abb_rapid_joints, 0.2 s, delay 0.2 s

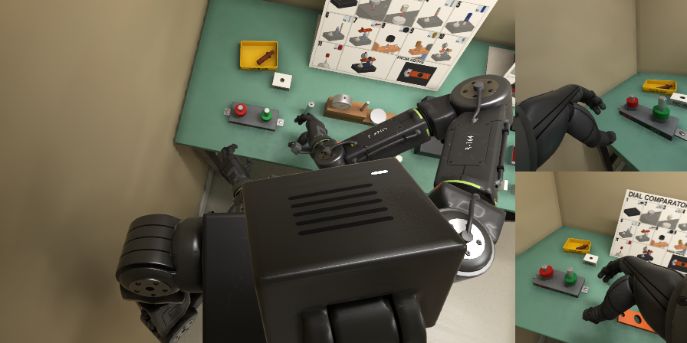R joints 71 35 -126 134 2 -80 155, 350 -47 145, 11 49 -87, 93 -35 -8, 57, tips 13 4 105, 20 74 105, 5 74 105, -8 33 56, -18 32 50. L joints -35 13 -40 126 -69 -66 111, 298 103 118, 55 -18 -82, -60 -76 -23, 39, tips 12 -13 104, 20 -66 105, 5 -65 105, -9 -34 56, -18 -33 50. Torso joints 905. Base. Camera 119 62 1004, 15 0 -99, -2 -100 0
T_ROB_R: MoveAbsJ [71.5,34.6,-125.6,133.6,2.0,-80.4,154.7], vmax, fine, tool0;
T_ROB_R: g_MoveTo 57.5;
T_ROB_R: Set_thumb [12.9,3.9,104.9];
T_ROB_R: Set_index [19.7,73.9,105.3];
T_ROB_R: Set_middle [5.4,74.0,105.2];
T_ROB_R: Set_ring [-8.1,33.2,55.6];
T_ROB_R: Set_little [-17.7,32.4,50.4];
T_ROB_L: MoveAbsJ [-35.1,12.7,-40.1,126.4,-68.6,-66.3,110.7], vmax, fine, tool0;
T_ROB_L: g_MoveTo 39.4;
T_ROB_L: Set_thumb [12.4,-13.4,104.4];
T_ROB_L: Set_index [19.6,-65.6,105.1];
T_ROB_L: Set_middle [5.5,-65.2,104.8];
T_ROB_L: Set_ring [-8.7,-34.0,55.6];
T_ROB_L: Set_little [-18.1,-32.9,50.1];
Set_torso [905.2];
Set_base [0.0,0.0,0.0];

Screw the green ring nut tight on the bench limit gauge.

T_ROB_R: MoveAbsJ [66.8,41.6,-124.6,137.2,-6.5,-78.4,155.9], vmax, fine, tool0;
T_ROB_R: g_MoveTo 57.7;
T_ROB_R: Set_thumb [13.0,4.0,104.9];
T_ROB_R: Set_index [19.6,73.4,105.3];
T_ROB_R: Set_middle [4.9,73.5,105.2];
T_ROB_R: Set_little [-17.5,32.4,50.6];
T_ROB_L: MoveAbsJ [-35.0,12.7,-40.1,126.4,-68.6,-66.4,110.6], vmax, fine, tool0;
T_ROB_L: g_MoveTo 39.6;
T_ROB_L: Set_thumb [12.6,-12.7,104.3];
T_ROB_L: Set_little [-17.4,-33.0,49.5];
Set_base [0.0,-0.1,0.0];
